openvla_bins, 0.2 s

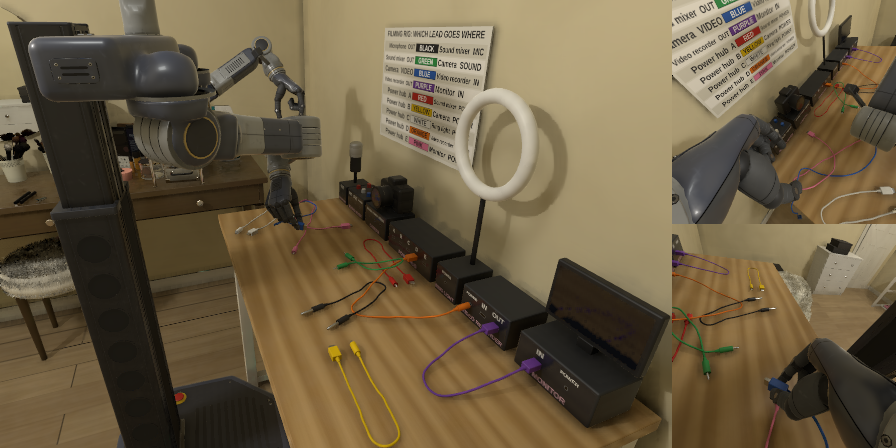R -107 0 1135, 38 87 31, -23 42 -88, 0, tips 19 35 124, 16 56 125, 6 45 63, -10 43 56, -22 42 50. L -148 -344 1307, -8 99 10, -97 -10 20, 32, tips 15 -14 124, 15 -79 125, 6 -43 75, -10 -40 66, -21 -39 59. Base. Camera 567, 0 -91 -43

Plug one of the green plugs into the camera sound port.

122 136 112 128 152 140 0 127 127 129 128 128 128 128 128 128 128 128 128 128 128 128 128 128 128 128 128 128 84 128 128 128 128 128 128 128 128 128 128 128 128 128 128 128 128 128 128
